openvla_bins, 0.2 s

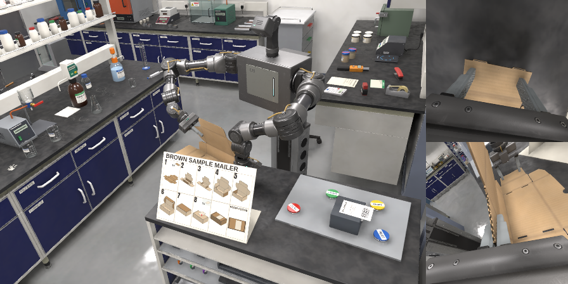R -59 -44 1878, 74 62 -25, -66 64 -40, 3. L 146 193 1697, 9 84 54, -73 42 -54, 80. Base. Camera 1995, -9 -84 -54

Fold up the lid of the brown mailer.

125 130 127 135 130 121 10 128 128 128 128 128 128 186 128 128 128
